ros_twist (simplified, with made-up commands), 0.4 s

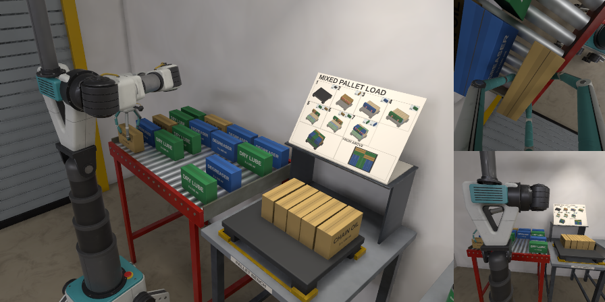R 424 310 899, 4 16 -99, -99 14 -2, 77, tips 0 -41 203, 41 23 200, -41 22 200. Base. Camera -514 -1198 1674, 67 59 -46, 66 -75 0

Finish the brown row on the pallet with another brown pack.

twist: {linear: {x: -0.001, y: 0.000, z: 0.127}, angular: {x: 0.00, y: 0.00, z: -0.02}}
gripper: {position: 0.061}
thumb: {thumb_x: 0.000, thumb_y: 0.000, thumb_z: 0.000}
index: {index_x: 0.000, index_y: 0.000, index_z: 0.000}
middle: {middle_x: 0.000, middle_y: 0.000, middle_z: 0.000}
cmd_vel: {linear: {x: 0.000, y: 0.000}, angular: {z: 0.000}}
